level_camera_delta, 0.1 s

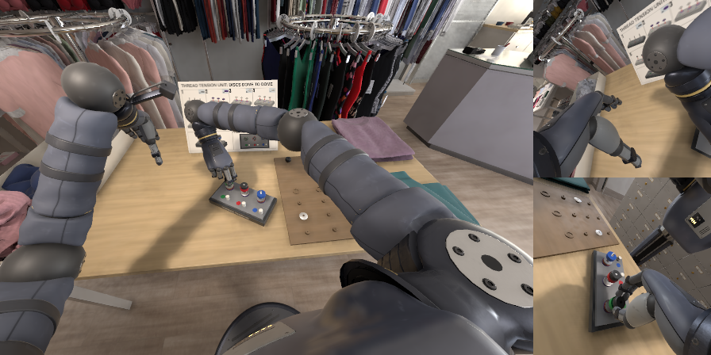R -135 455 415, -1 100 -1, 56 0 -83, 18, tips 15 31 124, 24 64 125, 6 64 125, -11 43 56, -22 41 51. L -305 309 391, 0 100 0, 47 0 -88, 96, tips 15 12 123, 21 -106 124, 4 -106 125, -13 -107 122, -28 -104 102. Base. Camera 546, 0 74 67, 100 0 0

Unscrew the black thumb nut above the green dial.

R501500498501499499485t499510497i500497499m500497499r500500500l501500501 L500500500 B500500500
